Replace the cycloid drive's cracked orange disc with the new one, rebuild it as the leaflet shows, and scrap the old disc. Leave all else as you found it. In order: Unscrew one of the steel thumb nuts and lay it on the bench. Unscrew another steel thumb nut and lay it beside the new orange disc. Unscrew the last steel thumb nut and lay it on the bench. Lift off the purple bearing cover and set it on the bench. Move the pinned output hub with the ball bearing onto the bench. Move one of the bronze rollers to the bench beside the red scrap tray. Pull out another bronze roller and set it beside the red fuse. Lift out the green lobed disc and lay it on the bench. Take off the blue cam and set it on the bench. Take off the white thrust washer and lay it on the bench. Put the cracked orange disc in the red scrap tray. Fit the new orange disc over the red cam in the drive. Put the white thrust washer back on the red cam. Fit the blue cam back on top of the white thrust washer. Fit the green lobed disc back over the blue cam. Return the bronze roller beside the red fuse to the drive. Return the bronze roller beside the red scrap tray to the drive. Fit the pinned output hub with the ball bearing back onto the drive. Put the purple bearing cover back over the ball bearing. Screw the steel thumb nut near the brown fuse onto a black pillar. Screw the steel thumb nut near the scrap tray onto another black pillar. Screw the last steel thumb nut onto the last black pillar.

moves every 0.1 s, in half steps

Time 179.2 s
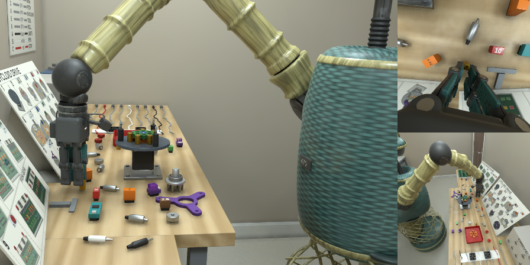C513 R431584481500600500496500400013e496455553

R505442507e524476523
R511418519500506500500e539462537
R522402537500514500500e555450545
R534392558500522500500e573440558
R543392576500526500500e585438566
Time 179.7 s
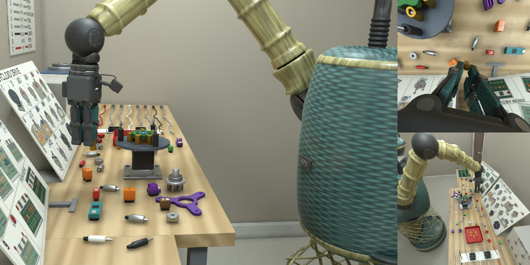C513 R437560491499600500484500401013e508443563

R549402586499530498500e591440571
R552414592501532497500e594448567
R552438594501534497500e588458563
R551464590502532499500e580468553
R545488579502528499500e562478541
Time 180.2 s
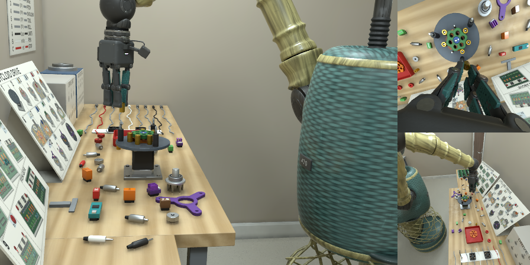C513 R449543513499600499458499409013e533430581

R536506561501524497500e543486529
R522526541501516497500e518494513
R511542524502508499500e497502499
R505550509e484506491
R503546501e479508491
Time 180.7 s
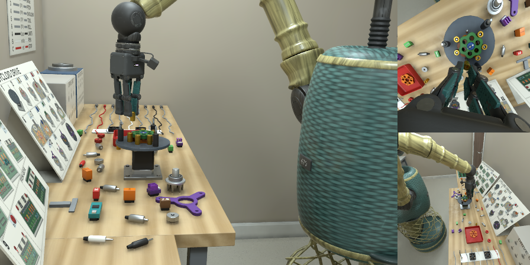C513 R455552523500600500447500415013e537429585

R500532500
R500516500
hold
hold
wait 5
R499502498
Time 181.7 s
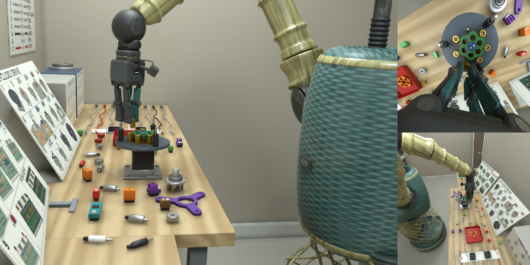C513 R455555523500600500447500415013e535430584

R499504498
R499506498
R500508500
R502510499
R502512499
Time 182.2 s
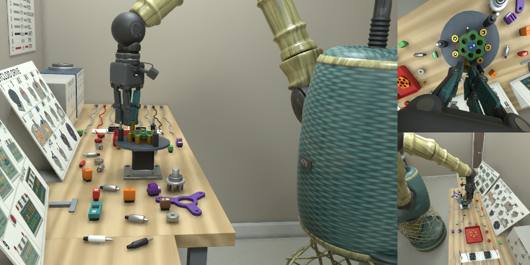C513 R455557523500600500447500415013e534430583

R500512500
R500510500
R500510500
R500510500
R500510500
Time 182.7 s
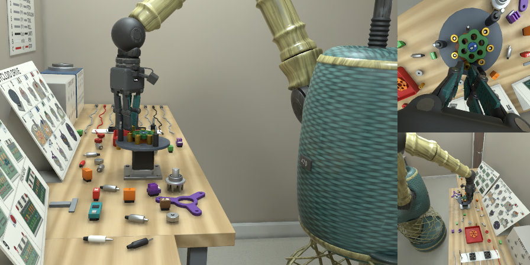C513 R455561523500600500447500415013e532431582

R500512500
R499512498
R499512498
R500508500
hold
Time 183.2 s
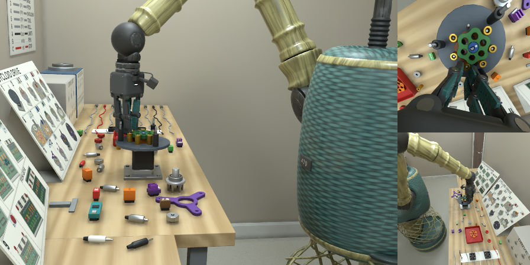C513 R455563523500600500447500415013e530431581

R500500500
hold
hold
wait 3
R500500500500500500510
R500500500500500500508
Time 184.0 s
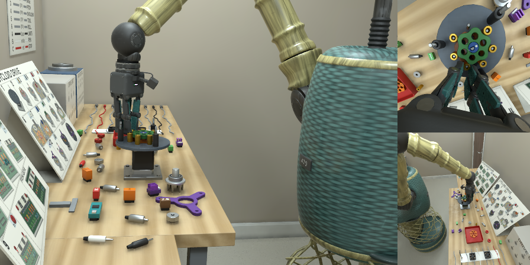C513 R455563523500600500447500415021e531431581

hold
hold
R501496497
R501490497
R500474500
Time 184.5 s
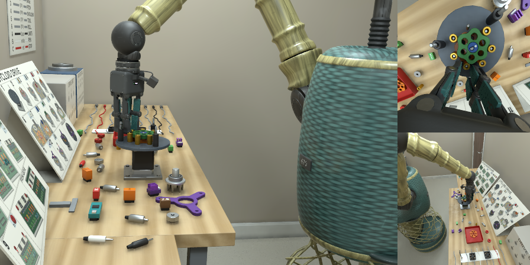C513 R455562523500600500447500415021e531431581

R500452500
R501438502500498500500
R500434506500490500500e528494530
R493444522502470499500e516508554
R485468544502440499500e496530585
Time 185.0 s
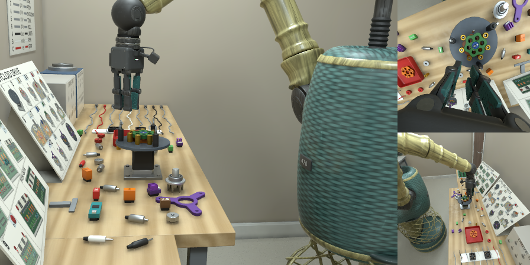C513 R454547526500600500462500407021e538430589

R480494561500416500500e478552611
R475512571500400500500e469570623
R475530576502392499500e464582620
R475552576502390499500e462590610
R476570573503390501500e463596601
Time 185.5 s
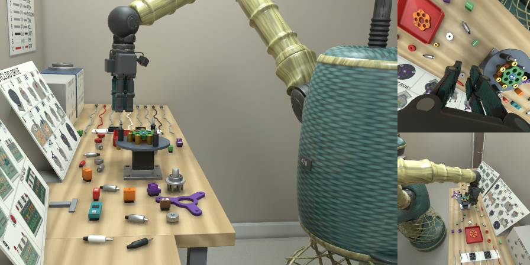C513 R448554546500600499555499416021e530449620

R476582573503392501500e466598592
R477586570503396501500e473596581
R477586569502398499500e478594572
R480576561502410499500e486582559
R485560546501432502500
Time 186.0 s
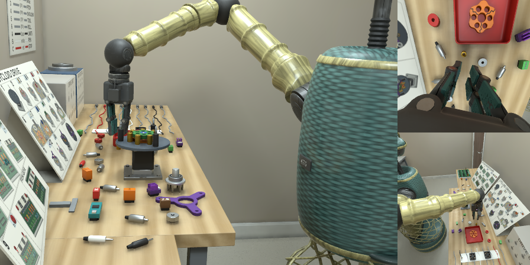C513 R442576564501600499600499492021e523475641

R493542528501458502500
R498522511503480501500
R500510500
hold
hold
R500498500
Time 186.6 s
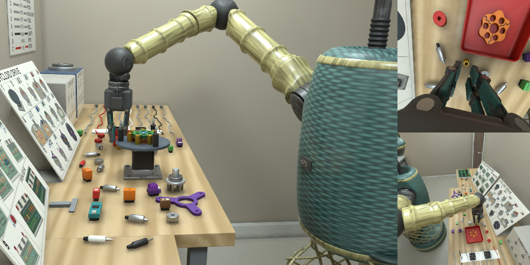C513 R441581567500600500600500506021e522479644

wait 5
R501498497
hold
hold
hold
hold
R501502497
R501506497
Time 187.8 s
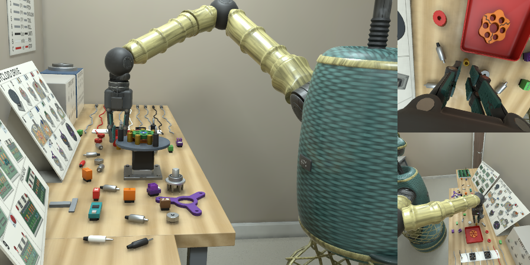C513 R441581566500600500600500506021e522479644

R499510498
R500514500
R502518499
R502516499
R499512498
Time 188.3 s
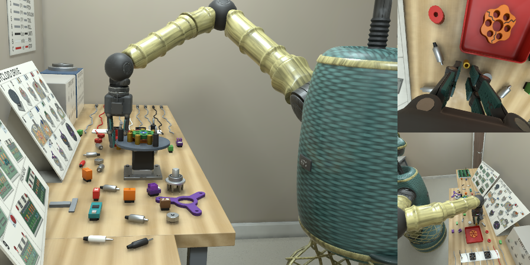C513 R441585566500600500600500506021e521480643

R499508498
hold
hold
hold
R502500499500498500489
hold
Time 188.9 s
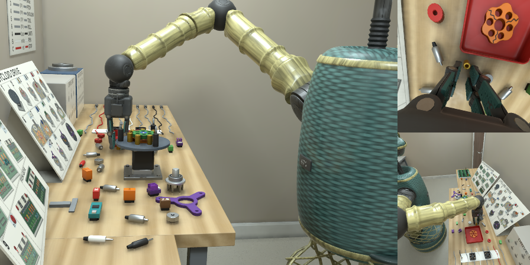C513 R441586566500600500600500506016e521480643

R500498500
hold
hold
R501500497500500500496
hold
hold
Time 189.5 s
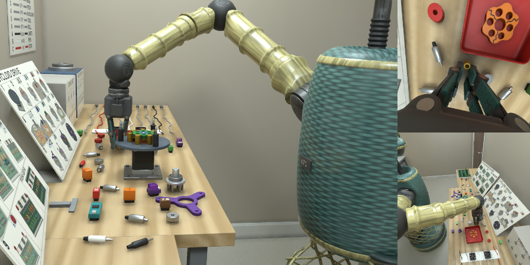C513 R441586566500600500600500506013e520480643

R500498500
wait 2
R500494500
R501484497e505502507
R505464492500496500500
R513442484500488500500
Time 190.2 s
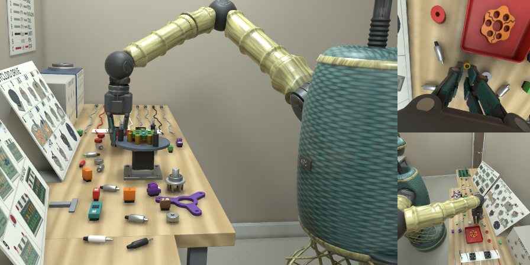C513 R441583566500600500600500508013e522480644

R527416469500472500500
R541400450502456499500e523474498
R556392432502442499500e519472493
R564396420501430497500e514470486
R568410415501424497500e505470479
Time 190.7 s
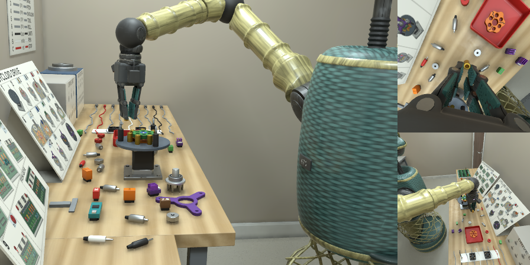C513 R451559554499600500590501543013e528472643

R569430412501422497500e495474476
R569456412499422498500e486480473
R569478412499422498500e478486470
R569494412499424498500e472488466
R565500416499426498500e469490463
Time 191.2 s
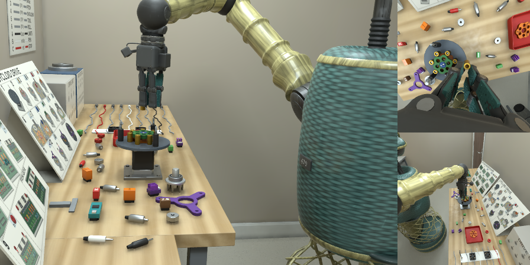C513 R471546528499600501532500595013e524466635

R555502430499438498500e470492466
R544504445499452498500e475496473
R527514464499468498500
R516526481499484498500
R506536493497494499500
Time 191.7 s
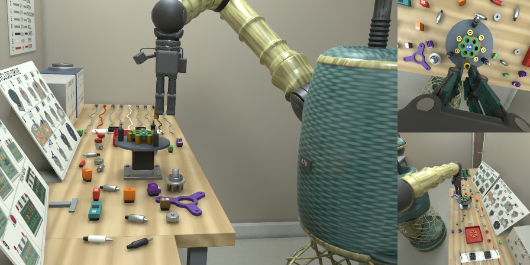C513 R481548516500600501494499600013e518465628

R501540497
R499530498
R501518497
R502508499
hold
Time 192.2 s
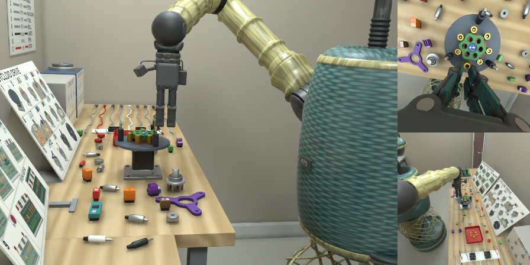C513 R482555515500600500493501600013e515467627

hold
hold
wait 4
R502504499
R502508499
R502510499
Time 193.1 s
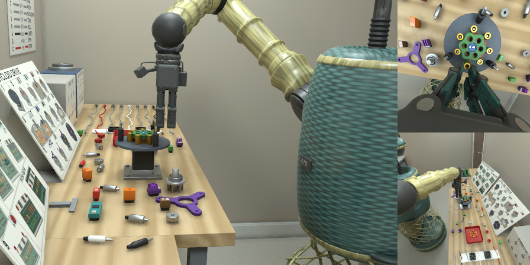C513 R482556516500600499493501600013e515467627

R502510499
R500510500
R500510500
R500510500
R500512500
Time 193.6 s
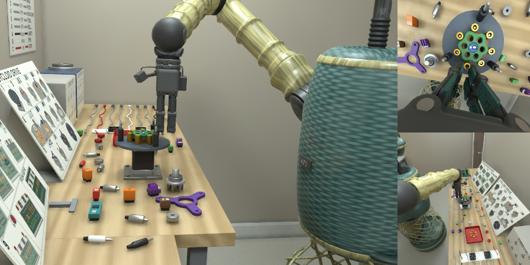C513 R482559516500600499493501600013e514468627

R500512500
R501512497
R501510497
R500510500
R500510500
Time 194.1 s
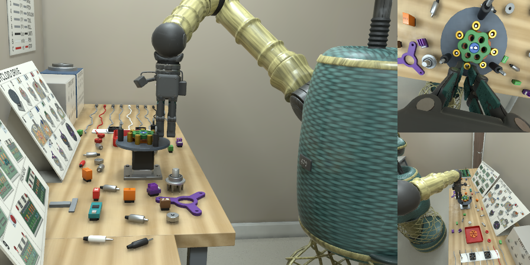C513 R482562516500600500493500600013e513468626

R500508500
hold
hold
R501500497502500499510
R501498497502500499508
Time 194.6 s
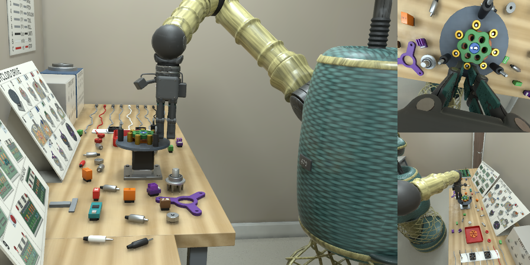C513 R482563516500600500493500600014e513468626

R500496500
R500490500e499506509
R500474500e505500509
R500458500
R502450499
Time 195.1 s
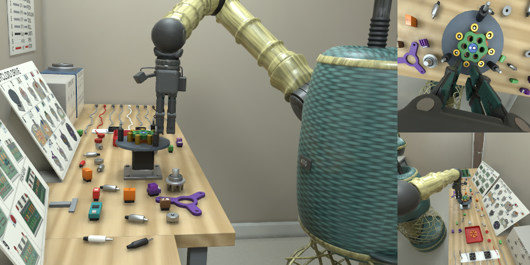C513 R482558516500600500493500600021e514467627

R501452497
R499466498500500500500
R500482500
hold
hold
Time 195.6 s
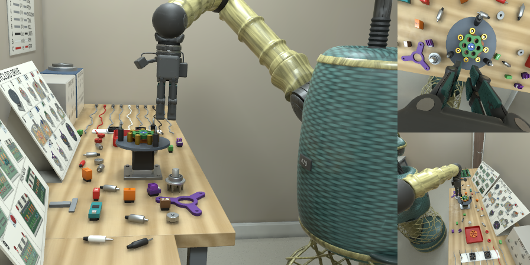C513 R482550516500600500493500600021e517465628

hold
hold
R502492495500500500509
R504484488500502500500
R509478473500504500500
R515478456500508500500
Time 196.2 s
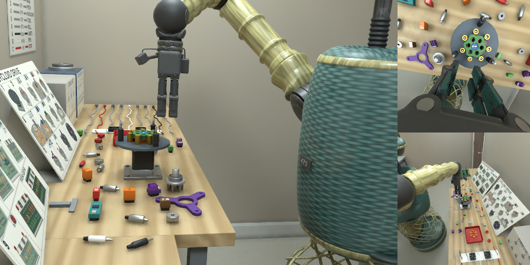C513 R483547512500600500495500600030e517463625

R520488435500512500500e485466442
R526504422500514500500e476466426
R527526419500514500500
R525542424498512501500
R519558442498510501500
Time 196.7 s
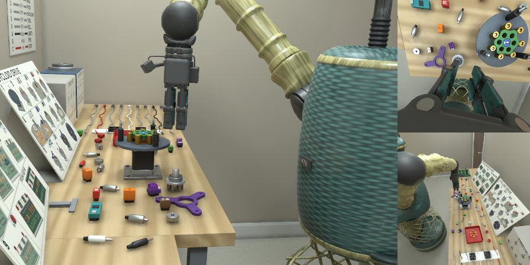C513 R489551494500600501507499600030e512454605

R514570463
R507574480497504499500
R502572493e467520476
R500560500e474520486
R500544500e481514488
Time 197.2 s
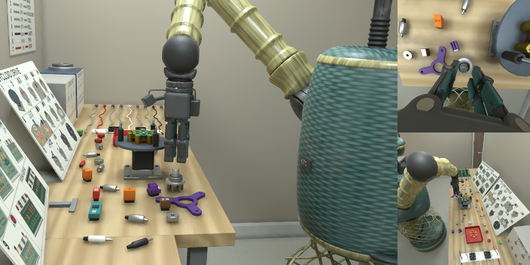C513 R491571488501600500510500599030e504456594

R500524500e491506493
R502510499e497502497
Re499502498
R500500500
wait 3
R500502500
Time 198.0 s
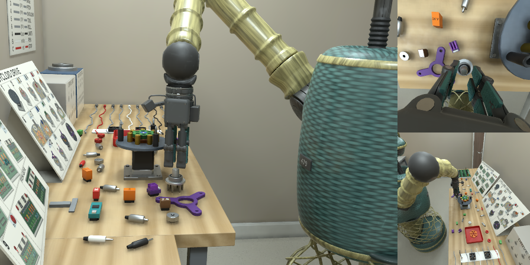C513 R491573488500600500510500599030e502457593

R500504500
R502508499
R502512499
R502516499
R500518500
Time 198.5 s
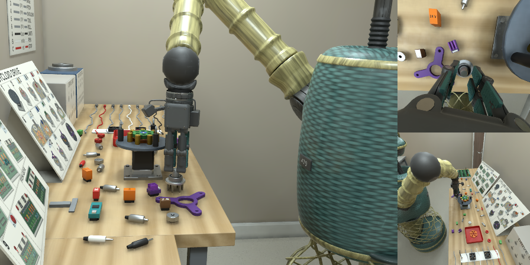C513 R491576488500600500510500599030e501457592

R500516500
R500514500
R500508500
R500504500
hold
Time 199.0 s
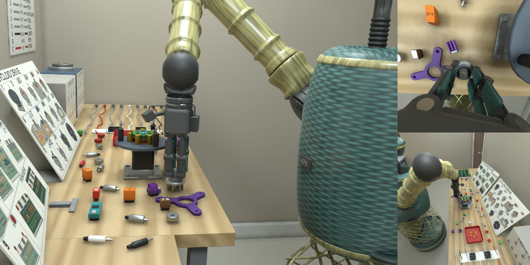C513 R491579489500600500510500599030e500458591

hold
hold
R500500500500500500479
hold
hold
hold
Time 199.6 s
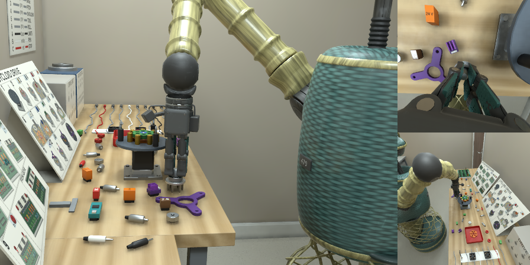C513 R491579489500600500510500599012e500458591

hold
hold
R501498497501500502496
hold
hold
R500500500
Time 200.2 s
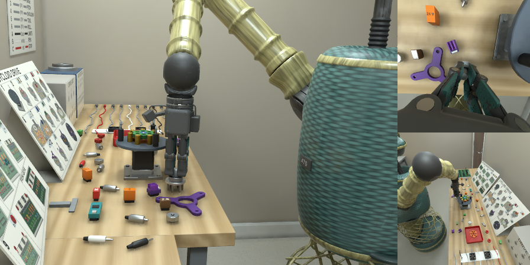C513 R491579488500600500510500599012e500457590

hold
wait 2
R500494500
R500484500
R500460500
R502436499e521490528
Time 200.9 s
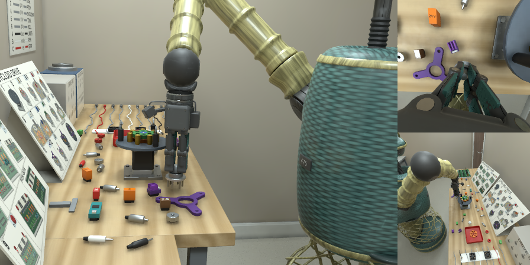C513 R491575488499600500510500599012e502456592

R503412501
R499398503
R491388510501506497500
R482388522501512497500e544484543
R464402541500524500500e543492552
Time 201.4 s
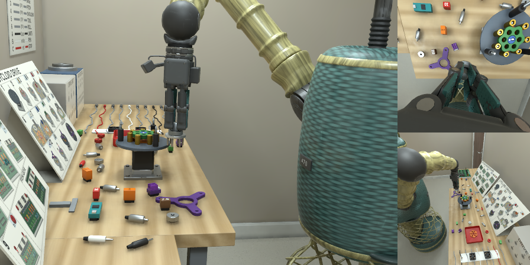C513 R490551490500600500513500599012e513451603

R450420559500534500500
R438446573500542500500
R431472577502546499500
R435494571502542499500
R445506559503534501500
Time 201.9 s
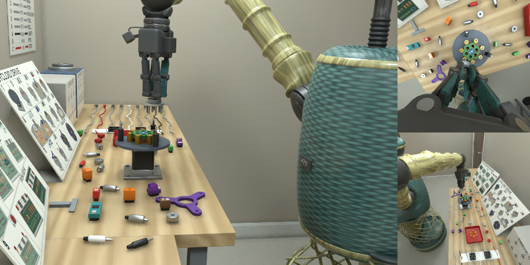C513 R475535507501600499546500589012e522453617

R462524542503524501500e501514519
R479540523501514502500
R489550511501508502500
R497548503
R502534499
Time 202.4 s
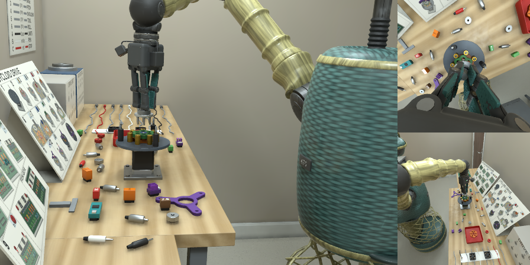C513 R467546516500600500560500580012e520456619

R499518498
R500506500
hold
hold
hold
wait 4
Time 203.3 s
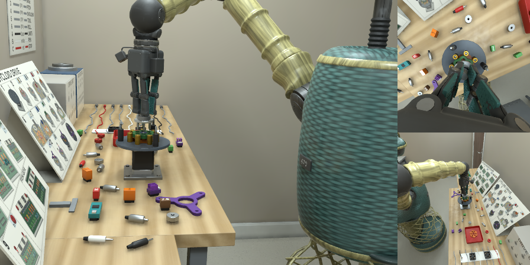C513 R467548516500600500560500580012e520456619

R500502500
R500506500
R499510498
R501510497
R502510499
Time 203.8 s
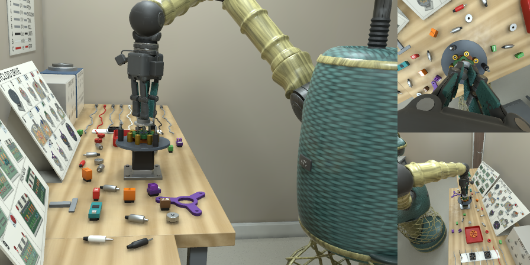C513 R467550515500600500560500580012e519456618

R500510500
R500510500
R500510500
R500510500
R500508500
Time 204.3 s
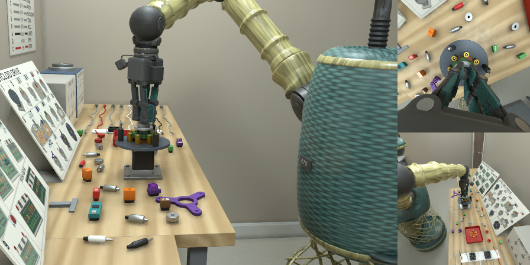C513 R467553516500600500560500580012e518457618

R499508498
R501510497
R502510499e492508501
R500506500
R500502500
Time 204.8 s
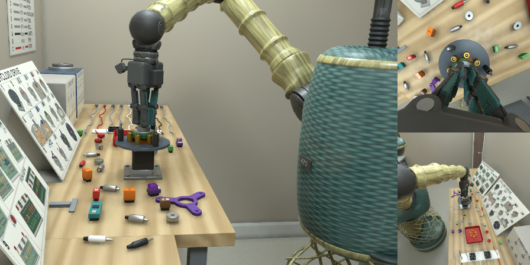C513 R467555516500600500560500580012e517458618

hold
hold
R500500500500500500510
R500498500
R500496500
R501494497
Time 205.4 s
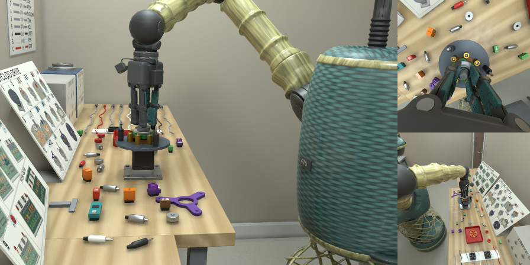C513 R467555516500600500560500580022e517458618

R501484497
R500476500
R500478500
R500488500
R500496500
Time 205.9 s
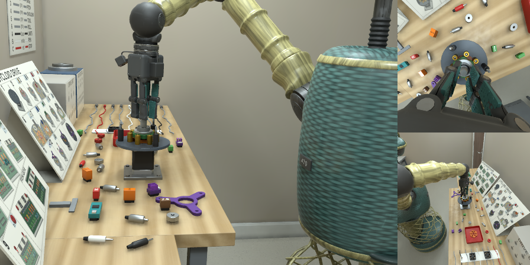C513 R467551516500600500560500580022e519457619

R502498499
hold
hold
R502492495500498500540
R505486490500494500540
